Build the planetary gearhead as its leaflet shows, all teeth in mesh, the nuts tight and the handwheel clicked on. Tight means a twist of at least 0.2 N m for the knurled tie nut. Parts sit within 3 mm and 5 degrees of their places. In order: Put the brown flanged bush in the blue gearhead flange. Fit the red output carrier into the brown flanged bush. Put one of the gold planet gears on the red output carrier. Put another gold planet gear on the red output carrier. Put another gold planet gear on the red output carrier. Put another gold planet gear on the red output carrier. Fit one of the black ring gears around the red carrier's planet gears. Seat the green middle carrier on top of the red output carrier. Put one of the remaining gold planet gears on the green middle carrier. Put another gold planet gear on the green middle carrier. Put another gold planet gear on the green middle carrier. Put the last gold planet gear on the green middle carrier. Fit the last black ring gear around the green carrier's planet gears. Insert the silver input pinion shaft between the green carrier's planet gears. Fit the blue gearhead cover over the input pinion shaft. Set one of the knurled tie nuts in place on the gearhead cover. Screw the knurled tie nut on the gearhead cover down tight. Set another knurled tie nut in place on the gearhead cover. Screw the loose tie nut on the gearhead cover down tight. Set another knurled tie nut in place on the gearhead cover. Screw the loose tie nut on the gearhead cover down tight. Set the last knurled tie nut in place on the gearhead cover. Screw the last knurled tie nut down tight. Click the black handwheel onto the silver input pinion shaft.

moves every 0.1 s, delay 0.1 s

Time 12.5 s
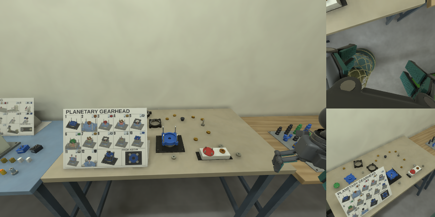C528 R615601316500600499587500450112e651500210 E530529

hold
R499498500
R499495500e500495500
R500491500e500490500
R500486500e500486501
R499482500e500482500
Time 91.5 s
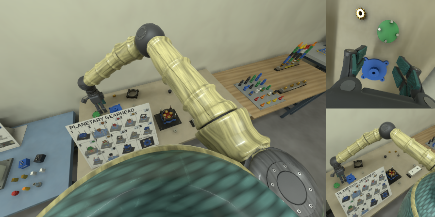C553 R386680385501600499461501592076e486557371 E479553

R475507486
R485505491
R494502496
R499501499
hold
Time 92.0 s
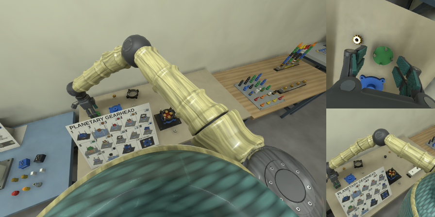C553 R374683379501600499461501592076e475562365 E479553

hold
hold
hold
R498504503500499500500
R497509505
R498513503500499500500
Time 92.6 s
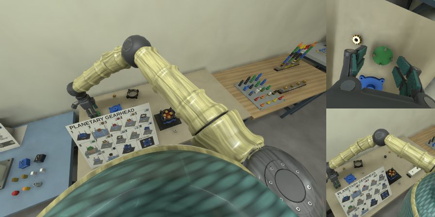C553 R374684379501600499460501592076e475563365 E479553

R499513500
R500510500
R500507500
hold
hold
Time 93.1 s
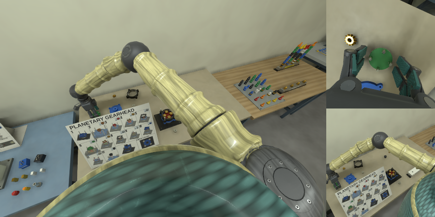C553 R373690380501600499460501591076e473568364 E479553

R500500500500500500460
R501500500500500500460
R500500499500500500460
R500500500500500500460
R500500499500500500490e501502501
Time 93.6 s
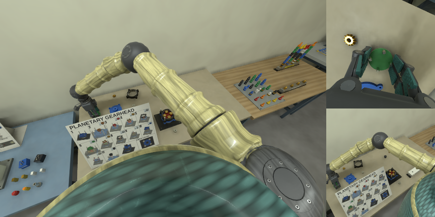C553 R373690380501600499460501591056e473568364 E479553

R500500500500500500490e501502501
R500500500500500500490e501500500
Re501500500
hold
hold
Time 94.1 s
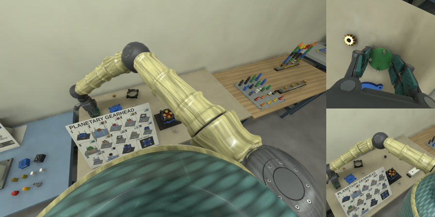C553 R373690380500600499460501591056e474568365 E479553

hold
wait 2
R500492500
R503484500
R513479504
R525479509e524479514
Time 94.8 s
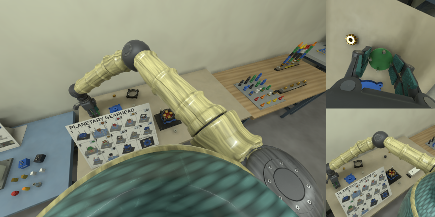C553 R374687380501600499460501591056e475565365 E479553

R537482513e535476518
R546485514e539475519
R549487513e540477518
R550487512500501500500e541476516
R550488511e541476513
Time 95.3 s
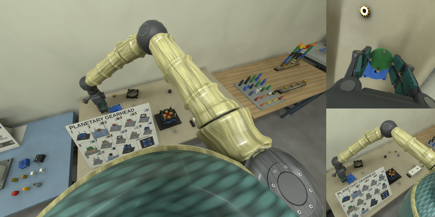C553 R394678386500600500460500591056e492552374 E479553

R550488509e541478511
R551488507499501499500e541478509
R552488505e542477507
R552488503e543479506
R551488501e543480504
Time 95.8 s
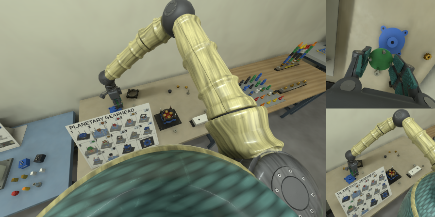C553 R422672391500600500461500592056e515539379 E479553

R551488500e543480502
R551488498e543480500
R551487496500501499500e543481498
R550488494
R551488492
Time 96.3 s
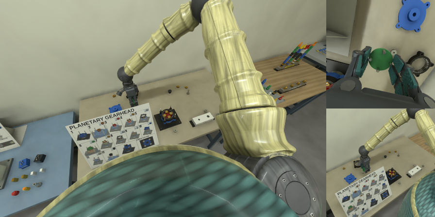C553 R450666390500600500462500592056e539528380 E479553

R550488490499501499500e544483493
R550489488e545486492
R550491487e544486490
R550493485e543487488
R549495483e543490488
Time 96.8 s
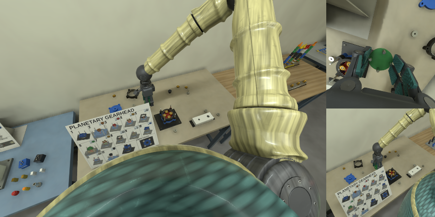C553 R477660384500600500463500593056e563518375 E479553

R548497481500501500500
R547499481
R540504482
R532510485e523503494
R519518490e509510502
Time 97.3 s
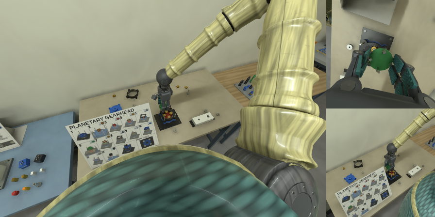C553 R502659374499600500464500593056e585514368 E479553

R509523496e496513507
R502521499e491513509
R500515499e493510507
R500507499e496504503
Re499501500
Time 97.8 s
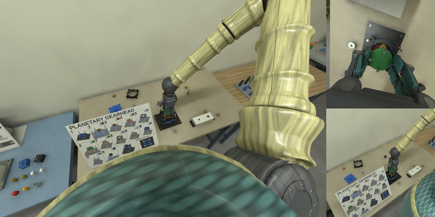C553 R508670371500600499463501593056e585520371 E479553

R500499499
hold
hold
R500501500
R500503500499501499500
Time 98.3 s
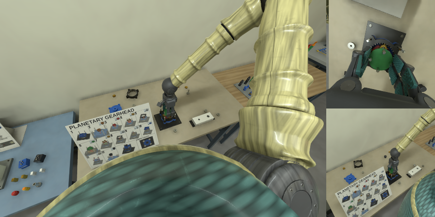C553 R508670371500600499463500593056e585520371 E479553

R499504500
R499504500
R500503499
R500503499
R500503500
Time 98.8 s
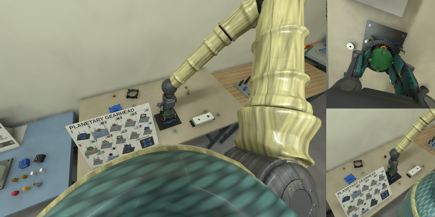C553 R508672371501600498464502593056e583521372 E479553

R499503500
R499503499
R500503499e501505502
R500502500
hold
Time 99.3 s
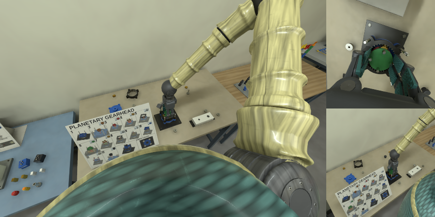C553 R508675371501600499464502593056e583523373 E479553

hold
R499500499500500500510
hold
hold
hold
